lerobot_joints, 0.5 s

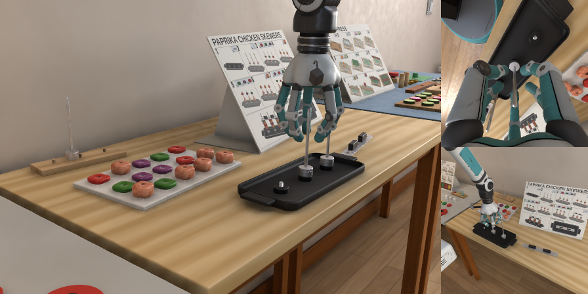R joints -1 25 125 1 29 20, 481 6 105, 0 1 -100, 94 -35 0, 45, tips 0 -31 147, 29 -10 146, 18 25 146, -17 24 146, -29 -9 147. Torso joints 780. Base. Camera 53 787 334, 61 -74 -29, -77 -64 0
{"j1.pos": -0.5, "j2.pos": 25.3, "j3.pos": 125.2, "j4.pos": 0.8, "j5.pos": 29.3, "j6.pos": 20.4, "grip.pos": 28, "thumb_x.pos": 0.0, "thumb_y.pos": -30.9, "thumb_z.pos": 146.6, "index_x.pos": 28.7, "index_y.pos": -9.6, "index_z.pos": 146.4, "middle_x.pos": 17.8, "middle_y.pos": 24.7, "middle_z.pos": 146.4, "ring_x.pos": -17.3, "ring_y.pos": 24.4, "ring_z.pos": 146.3, "little_x.pos": -29.1, "little_y.pos": -9.4, "little_z.pos": 146.6, "t1.pos": 780.0, "forward.pos": 0.0, "left.pos": 0.0, "turn_left.pos": 0.0}

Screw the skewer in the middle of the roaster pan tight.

{"j1.pos": -5.1, "j2.pos": 29.7, "j3.pos": 121.0, "j4.pos": -12.4, "j5.pos": 34.8, "j6.pos": -8.1, "grip.pos": 29, "thumb_x.pos": 0.0, "thumb_y.pos": -30.5, "thumb_z.pos": 146.0, "index_x.pos": 28.9, "index_y.pos": -9.6, "index_z.pos": 146.3, "middle_x.pos": 17.9, "middle_y.pos": 24.9, "middle_z.pos": 146.3, "ring_x.pos": -17.5, "ring_y.pos": 24.7, "ring_z.pos": 146.3, "little_x.pos": -29.0, "little_y.pos": -9.4, "little_z.pos": 146.7, "t1.pos": 780.0, "forward.pos": 0.0, "left.pos": 0.0, "turn_left.pos": 0.0}
